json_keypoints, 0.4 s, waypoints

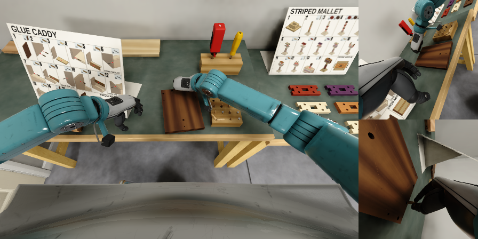R 575 -23 848, 63 -11 -77, 17 99 0, 0, tips 14 39 124, 16 58 125, 7 44 68. L 361 156 929, 1 0 -100, -87 50 -1, 52, tips 15 -14 124, 21 -80 125, 4 -81 125. Base. Head 0 62. Camera 119 0 1384, 47 0 -88, 0 -100 0
{"right": {"points": [498.7, -10.1, 939.4, 573.0, -33.3, 847.6, 576.4, -13.6, 847.5], "thumb": [14.4, 38.8, 124.5], "index": [16.2, 57.8, 124.8], "middle": [6.7, 43.7, 68.2]}, "left": {"points": [360.6, 156.5, 1048.5, 330.1, 174.2, 928.3, 392.5, 138.4, 928.7], "thumb": [15.3, -13.5, 124.4], "index": [20.8, -80.3, 125.5], "middle": [4.4, -80.5, 125.2]}, "base": [0.0, 0.0, 0.000], "head": [-0.001, 1.081]}

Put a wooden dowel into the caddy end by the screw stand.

{"right": {"points": [498.9, -12.8, 937.7, 572.8, -35.8, 845.5, 576.3, -16.1, 845.6], "thumb": [15.0, 43.0, 123.4], "index": [16.7, 54.1, 123.7], "middle": [6.6, 43.5, 67.2]}, "left": {"points": [361.0, 155.9, 1048.6, 330.4, 173.6, 928.4, 393.0, 137.7, 928.8], "thumb": [15.4, -12.7, 124.0], "index": [20.8, -80.0, 125.6], "middle": [4.4, -80.0, 125.4]}, "base": [-0.6, -0.2, 0.000]}
